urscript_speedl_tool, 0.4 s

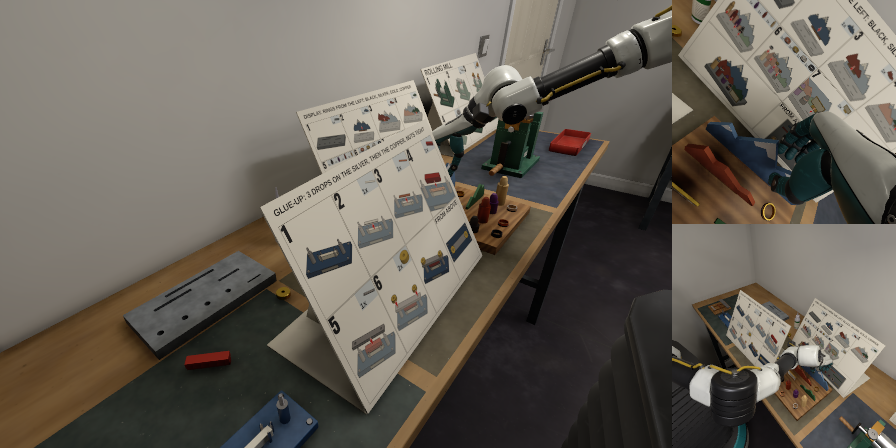R 243 366 838, 0 100 0, -86 0 51, 26, tips 15 26 124, 21 67 126, 4 67 125, -12 68 122, -27 70 109. Base. Camera 1345, -2 52 85, 100 4 0

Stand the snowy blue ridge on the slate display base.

speedl(in_tool([-0.002, 0.001, 0.074, 0.00, 0.00, -0.01]), a=5)
rq_move(186)
set_thumb([0.000, 0.000, 0.000])
set_index([0.000, 0.000, 0.000])
set_middle([0.000, 0.000, 0.000])
set_ring([0.000, 0.000, 0.000])
set_little([0.000, 0.000, 0.000])
set_base([0.000, 0.000, 0.000])
